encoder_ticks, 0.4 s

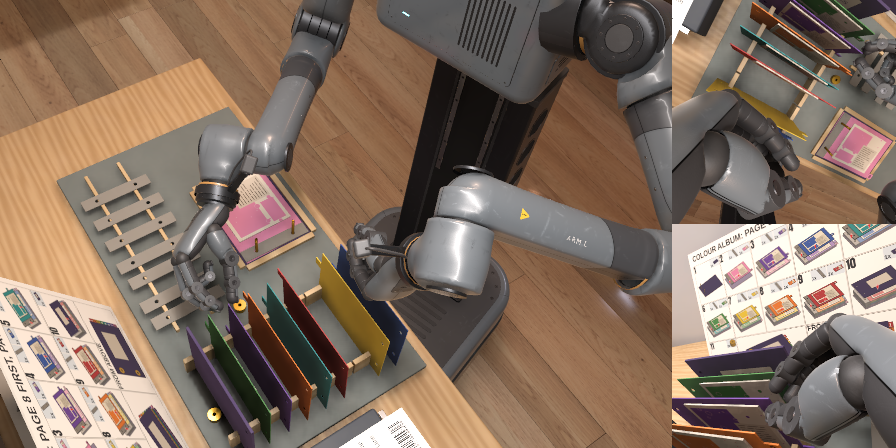R joints -4 12 -24 111 16 -36 63, 565 -45 125, 27 82 -50, 95 -31 1, 8, tips 17 34 123, 25 59 124, 6 59 125, -13 40 67. L joints 30 57 -23 125 99 -91 111, 432 85 257, -50 -79 -36, -34 -20 92, 5, tips 17 -36 124, 24 -58 124, 6 -58 124, -14 -58 121. Torso joints 730. Camera 903 357 1091, -47 -31 -83, -63 77 6
2005,2186,1771,3317,2234,1634,2768,8,17,34,123,25,59,124,6,59,125,-13,40,67,2387,2700,1782,3465,3173,1008,3313,5,17,-36,124,24,-58,124,6,-58,124,-14,-58,121,730

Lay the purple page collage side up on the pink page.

2019,2176,1758,3290,2212,1647,2784,9,16,34,123,25,60,125,6,59,125,-13,40,67,2388,2700,1783,3465,3174,1008,3314,5,17,-36,123,24,-57,124,6,-58,125,-14,-58,121,730
